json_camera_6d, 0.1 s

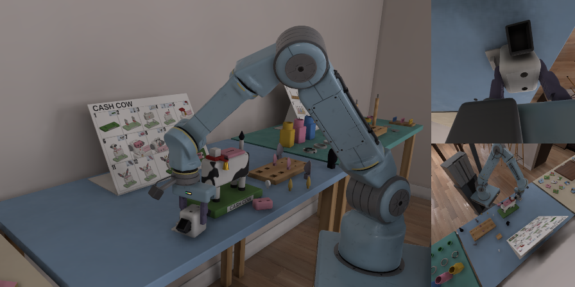R -76 177 912, -2 96 26, 86 15 -49, 47. Base. Camera 461, 2 -96 -27
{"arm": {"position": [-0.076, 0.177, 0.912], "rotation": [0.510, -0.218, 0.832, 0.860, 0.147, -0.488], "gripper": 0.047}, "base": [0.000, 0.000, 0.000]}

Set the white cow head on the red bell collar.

{"arm": {"position": [-0.076, 0.169, 0.910], "rotation": [0.506, -0.219, 0.834, 0.862, 0.146, -0.485], "gripper": 0.038}, "base": [0.000, 0.000, 0.000]}
